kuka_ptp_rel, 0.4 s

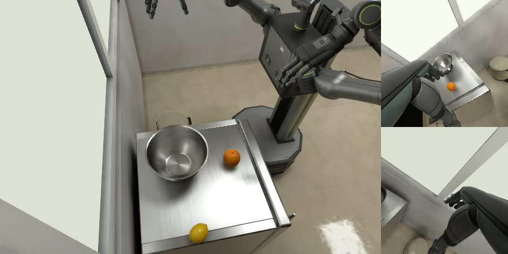R joints 128 5 21 14 -107 27, 705 74 485, 0 0 -100, 100 0 0, 114, tips 18 -13 147, 25 124 148, 5 125 149, -15 125 145, -33 123 122. L joints 60 125 120 -52 94 -139, 295 418 392, 0 0 -100, -100 0 0, 114, tips 18 13 147, 25 -124 148, 5 -124 149, -15 -125 145, -33 -123 122. Torso joints 533. Camera 779 982 946, -10 -59 -80, -98 18 -1

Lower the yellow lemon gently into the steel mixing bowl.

R: PTP_REL {A1 -0.47, A2 0.03, A3 1.24, A4 -0.05, A5 -0.74, A6 0.14}
L: PTP_REL {A1 -0.25, A2 0.43, A3 -0.16, A4 0.21, A5 -0.29, A6 -0.33}
SET_torso({t1 37.1})
